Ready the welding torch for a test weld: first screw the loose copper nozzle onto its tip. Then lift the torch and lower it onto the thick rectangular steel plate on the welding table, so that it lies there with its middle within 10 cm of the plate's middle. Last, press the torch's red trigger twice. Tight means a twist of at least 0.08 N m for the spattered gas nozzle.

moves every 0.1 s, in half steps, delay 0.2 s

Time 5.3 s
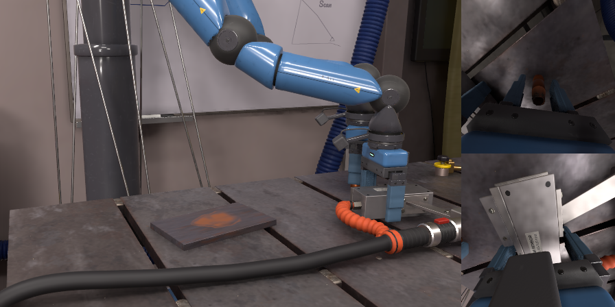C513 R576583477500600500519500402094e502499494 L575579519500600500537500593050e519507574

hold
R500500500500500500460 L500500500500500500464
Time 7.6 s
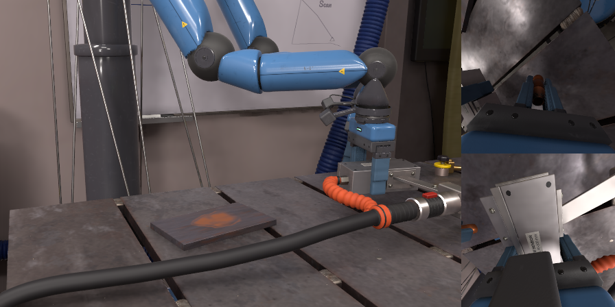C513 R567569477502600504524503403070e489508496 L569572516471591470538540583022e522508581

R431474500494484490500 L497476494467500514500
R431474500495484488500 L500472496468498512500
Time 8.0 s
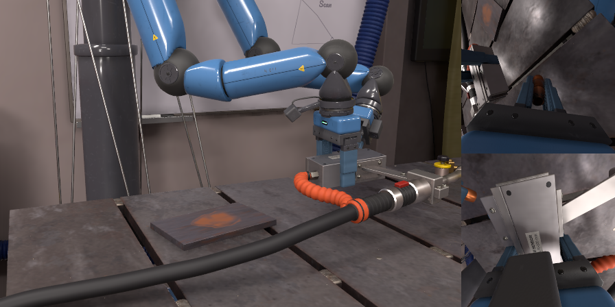C513 R552566477507600506536503407070e472516499 L568568514460577450533563570022e523509585

R431474500495484488500 L512464500466494508500
R431474500495484488500 L515460502467494506500
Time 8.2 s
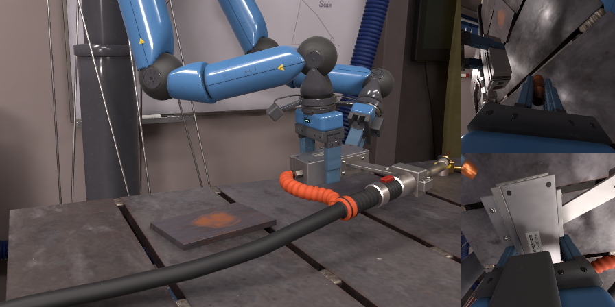C513 R544564478510599507542502409070e463518501 L568565514458568440529573562022e524509587

R431474500495484488500 L515462506467492506500
R431474500495484488500 L518460508466490504500
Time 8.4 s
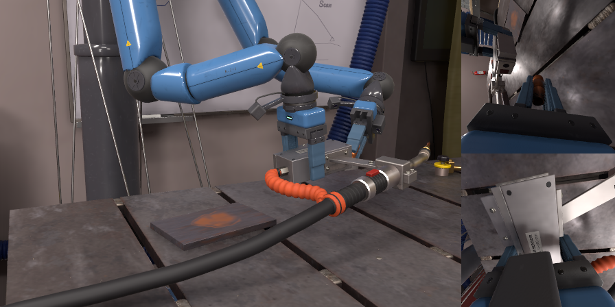C513 R536563478513599508548501412070e456519503 L570561513457558431525581552022e525509588

R438474500495486488500 L522458510467490502500
R448476498495488488500 L525456512467488502500
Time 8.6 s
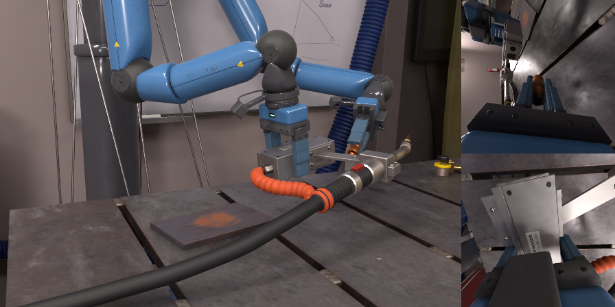C513 R528561478515598510554500416071e448520506 L572557514458548423522588542022e525509590

R464480498494492490500 L530456517467488502500
R478484499493494492500 L530458519468488500500
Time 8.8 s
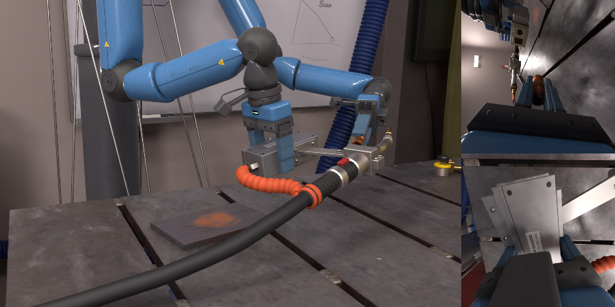C513 R521560478517598511558499419071e442520509 L574553515461537416520593532022e525509592

R491486500 L525466517474488501500
L518476513481490501500
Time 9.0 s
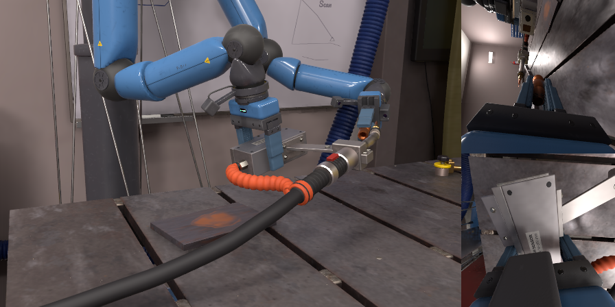C513 R517559478519597512561498420070e439520511 L578548516464526410518596521022e526509594

L509486508
hold
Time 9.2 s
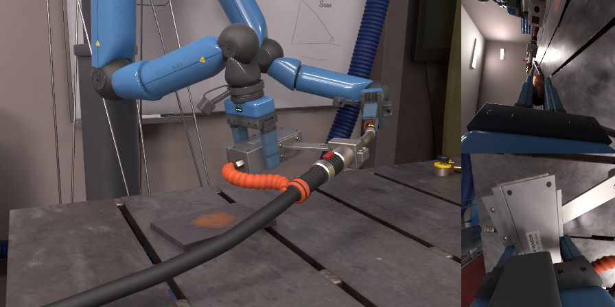C513 R515558478519597512561498421070e438520512 L581544518469516407517598511022e526509595

hold
hold
